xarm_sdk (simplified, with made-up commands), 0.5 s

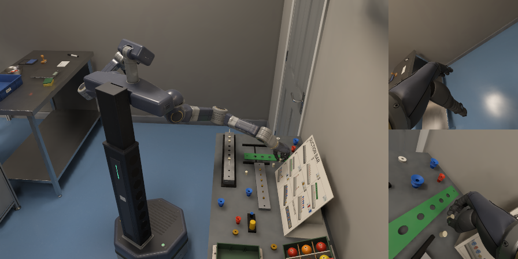R 397 -704 894, 6 -4 -100, 75 -65 7, 5, tips 16 36 124, 24 54 125, 6 58 125, -10 40 61, -21 40 55. L 425 449 1072, 0 0 -100, -82 -57 0, 96, tips 15 12 123, 21 -106 124, 4 -106 125, -13 -107 122, -28 -104 102. Base. Camera -975 -1102 2023, 67 48 -56, 57 -82 -2
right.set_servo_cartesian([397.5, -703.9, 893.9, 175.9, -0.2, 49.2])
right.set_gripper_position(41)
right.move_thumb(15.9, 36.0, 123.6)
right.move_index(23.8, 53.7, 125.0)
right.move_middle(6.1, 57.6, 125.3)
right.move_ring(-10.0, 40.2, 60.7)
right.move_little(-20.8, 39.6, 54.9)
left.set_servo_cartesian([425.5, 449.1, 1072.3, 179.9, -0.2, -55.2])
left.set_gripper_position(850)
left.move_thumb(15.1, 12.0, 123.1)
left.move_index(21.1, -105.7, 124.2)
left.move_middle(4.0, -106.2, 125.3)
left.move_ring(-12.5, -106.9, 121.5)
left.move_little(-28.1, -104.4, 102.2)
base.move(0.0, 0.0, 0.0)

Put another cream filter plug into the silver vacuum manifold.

right.set_servo_cartesian([380.4, -598.6, 925.4, 175.9, -0.1, 48.7])
right.set_gripper_position(0)
right.move_thumb(16.2, 45.3, 120.5)
right.move_index(22.7, 50.1, 124.1)
right.move_middle(5.9, 51.4, 122.7)
right.move_ring(-9.9, 41.5, 56.6)
right.move_little(-20.9, 39.7, 52.6)
left.set_servo_cartesian([425.6, 449.8, 1071.9, 179.8, -0.2, -55.2])
base.move(0.0, 0.1, 0.0)
